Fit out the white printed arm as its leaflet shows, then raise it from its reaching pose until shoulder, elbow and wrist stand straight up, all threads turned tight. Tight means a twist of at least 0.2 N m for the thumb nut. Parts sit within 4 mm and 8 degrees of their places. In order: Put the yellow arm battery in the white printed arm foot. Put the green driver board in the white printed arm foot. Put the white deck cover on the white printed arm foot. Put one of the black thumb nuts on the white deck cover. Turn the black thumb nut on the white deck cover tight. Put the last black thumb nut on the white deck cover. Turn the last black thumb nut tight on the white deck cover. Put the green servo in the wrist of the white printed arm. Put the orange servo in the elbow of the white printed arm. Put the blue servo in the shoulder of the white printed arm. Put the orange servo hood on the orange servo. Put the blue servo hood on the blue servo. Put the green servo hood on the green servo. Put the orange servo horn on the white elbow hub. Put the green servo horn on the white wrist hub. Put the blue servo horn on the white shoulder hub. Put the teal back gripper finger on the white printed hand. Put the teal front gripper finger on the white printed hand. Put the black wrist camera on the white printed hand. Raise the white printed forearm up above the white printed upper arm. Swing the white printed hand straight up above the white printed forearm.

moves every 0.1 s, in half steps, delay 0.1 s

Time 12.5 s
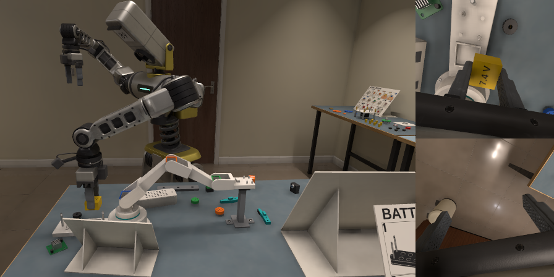C516 R352538566500600500570500428110e353499636 L413614441499600501489499599038e479528445

L502530486e496520499
L498520500e492510499
L498508502e496498500
Le498498500
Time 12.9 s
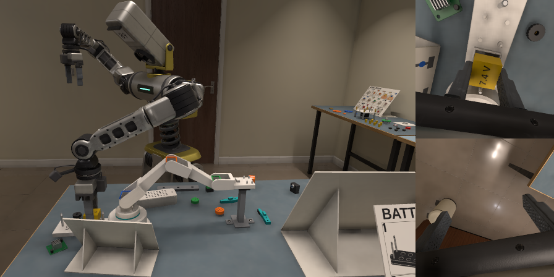C516 R352537566500600500570500428110e353499636 L414620436499600500488500599038e478533445

hold
hold
L500504500
L500508500
